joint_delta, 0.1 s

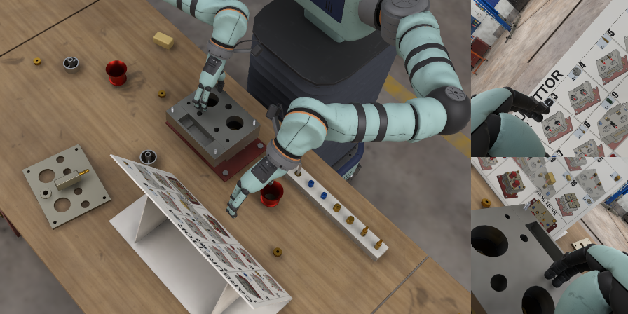R joints 74 39 -68 125 73 -110 122, 429 -7 912, 1 7 -100, 98 20 2, 58, tips 12 4 105, 18 74 105, 3 75 105. L joints 96 76 -70 88 105 -79 57, 616 306 1091, 0 -1 -100, -100 4 0, 81, tips 13 10 103, 18 -89 104, 3 -90 105. Torso joints 221. Base. Camera 1048 630 2143, -38 -33 -86, -73 68 6

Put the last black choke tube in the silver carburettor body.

R508502505502513495503501t500499500i500500500m500500500 B500500500
